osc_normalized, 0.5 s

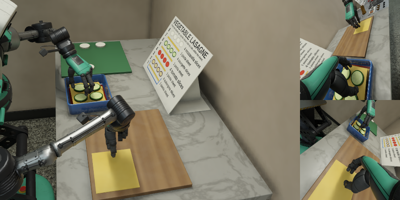R 463 -338 67, -2 -17 -99, 8 98 -17, 27, tips 15 25 125, 24 68 125, 6 68 125, -10 41 66, -21 39 60. L 408 22 78, 0 -1 -100, -64 76 -1, 63, tips 15 -8 124, 24 -86 126, 6 -85 125, -10 -40 66, -22 -39 59. Base. Camera 317 -1045 771, 28 77 -57, 95 -30 6

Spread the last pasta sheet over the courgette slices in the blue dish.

[0.001, 0.001, -0.027, 0.000, 0.000, 0.000, 0.44, 0.000, 0.000, 0.000, 0.000, 0.000, 0.000, 0.000, 0.000, 0.000, 0.000, 0.000, 0.000, 0.000, 0.000, 0.000, 0.082, 0.549, 0.144, 0.009, 0.000, 0.029, -0.32, 0.000, 0.000, 0.000, 0.000, 0.000, 0.000, 0.000, 0.000, 0.000, 0.000, 0.000, 0.000, 0.000, 0.000, 0.000, 0.000, 0.000, 0.000]
